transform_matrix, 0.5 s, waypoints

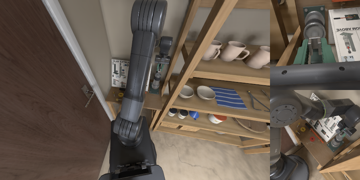R 506 -311 298, 0 0 -100, 31 95 0, 23. Camera -93 -12 794, 62 -9 -78, -14 -99 0
matrix: -0.951 0.310 0.003 0.506 0.310 0.951 0.001 -0.311 -0.002 0.002 -1.000 0.298; gripper: 0.023

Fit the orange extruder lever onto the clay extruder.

matrix: -0.948 0.319 0.004 0.507 0.319 0.948 0.002 -0.309 -0.003 0.003 -1.000 0.305; gripper: 0.040
